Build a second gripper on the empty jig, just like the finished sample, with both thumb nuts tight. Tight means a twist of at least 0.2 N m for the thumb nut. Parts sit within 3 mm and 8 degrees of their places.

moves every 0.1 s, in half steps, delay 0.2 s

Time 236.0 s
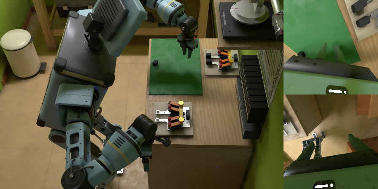C550 R489838450500600500494500400110e430799404 L545870630500600500567500426026e485799676

L535504615
L538502617e505502496
L537504615e514500488
L534514603
L528528584
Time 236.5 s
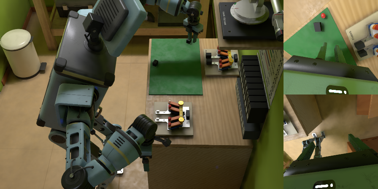C550 R489838450500600500494500400110e430799404 L556870662500600500567500426026e482801678

L518536549
L507538517
L503526501
hold
hold
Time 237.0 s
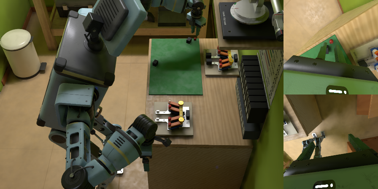C550 R489838450500600500494500400110e430799404 L562878683500600500567500426026e488805673

hold
L499518498
L501536497
L501542497
L501536497
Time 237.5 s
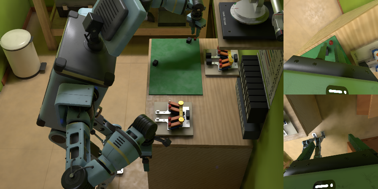C550 R489838450500600500494500400110e429799404 L562880683500600500567500426026e488807673

L500520500
L500506500
hold
L500500500500500500474
hold
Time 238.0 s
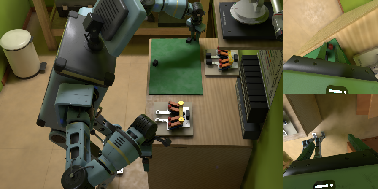C550 R489838450500600500494500400110e430799404 L563888683500600500567500426026e490810671

hold
hold
hold
hold
L500474500
L497450493
